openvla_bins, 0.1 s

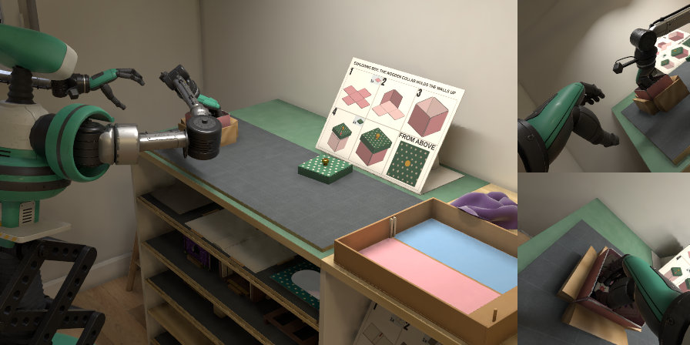R -168 -140 2283, 2 90 43, 78 -28 55, 15, tips 15 32 124, 21 61 125, 3 63 126, -13 62 122, -28 64 109. L -406 -251 2291, 72 50 49, -62 77 13, 83, tips 15 2 124, 21 -96 125, 4 -95 125, -13 -96 122, -28 -97 106. Base. Camera 872, -2 -91 -42

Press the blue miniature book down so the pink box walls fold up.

128 128 128 128 128 128 43 128 128 128 128 128 128 128 128 128 128 128 128 128 128 128 128 128 128 128 128 128 222 128 128 128 128 128 128 128 128 128 128 128 128 128 128 128 128 128 128
